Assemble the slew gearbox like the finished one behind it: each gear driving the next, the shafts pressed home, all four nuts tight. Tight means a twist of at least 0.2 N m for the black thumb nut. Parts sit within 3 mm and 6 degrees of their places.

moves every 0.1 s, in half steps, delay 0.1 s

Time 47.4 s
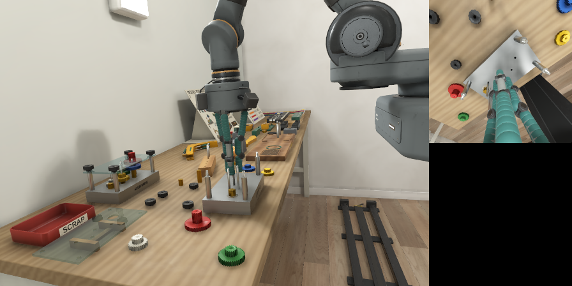C511 R504547412500600500531500595014e531423396

R499440502
R499416506
R494422528500500500505
R485456567
R477490594
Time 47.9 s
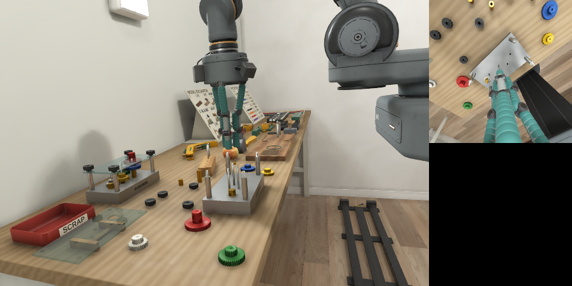C511 R503530415499600501531500595015e541417392

R474512604
R476520603
R477522601
R476522603
R475522605
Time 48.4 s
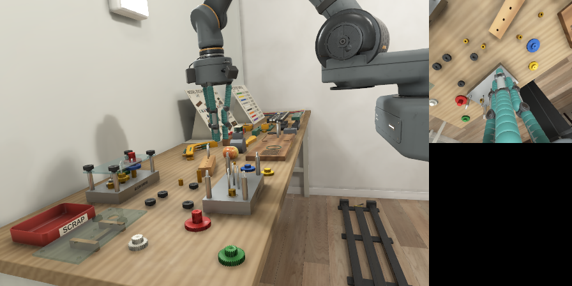C511 R497532442500600500531500595019e533424412

R475520605
R476520603
R476520599
R477520594
R481516578
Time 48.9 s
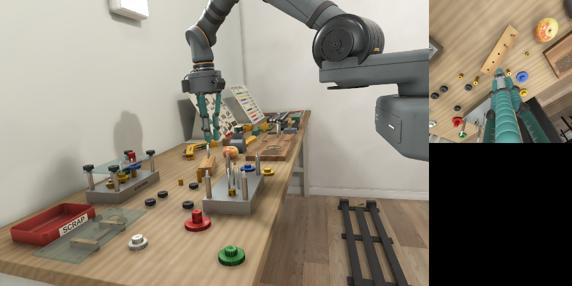C511 R490537470501600499531500595019e526436434

R488512552
R491506529
hold
hold
R500500500
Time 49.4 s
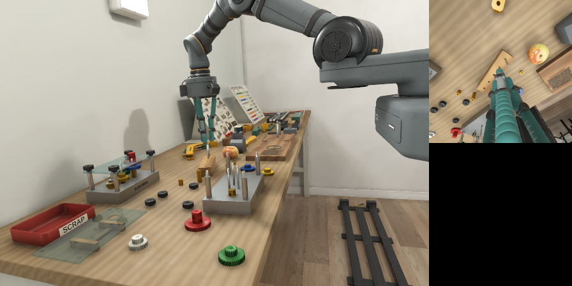C511 R486540482500600500530500595019e524445443

R502500501500500500500
hold
hold
R498510499
R498520499
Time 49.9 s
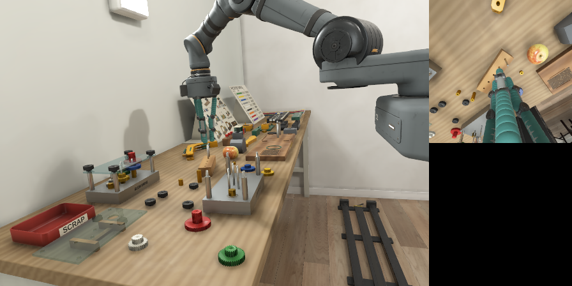C511 R487540482500600500531500595019e525445443

R500532500
R499538502
R500530500
R501518498
R500508500
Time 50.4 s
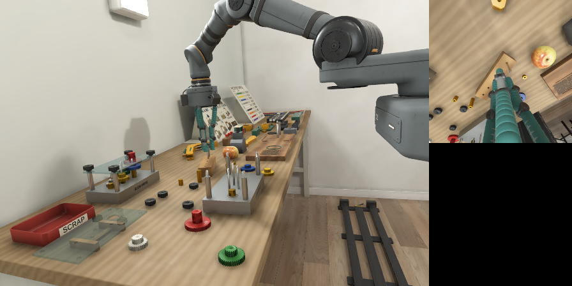C511 R486548482500600500531500595019e523448445

hold
hold
R500500500500500500481
hold
hold
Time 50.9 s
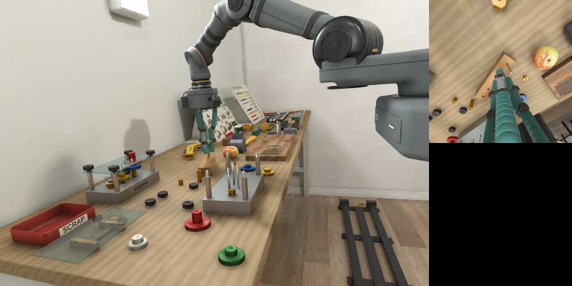C511 R486549482500600500531500595015e523449445

hold
hold
hold
hold
hold
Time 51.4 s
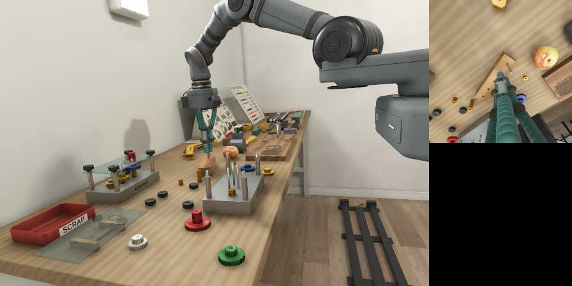C511 R486549482500600500531500595004e523449445

R500476500
R500450500
R501422498
R502406492
R513418464
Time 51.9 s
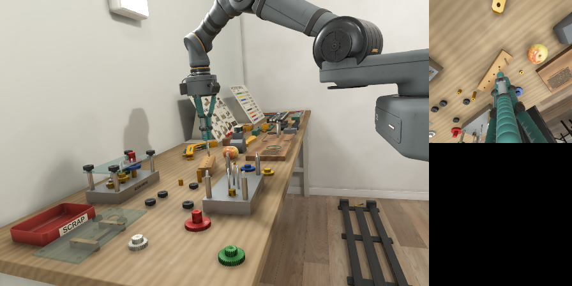C511 R486536482500600501530500595004e525444443

R524440434
R532468411e524444422
R536488399
R536498395
R536498395
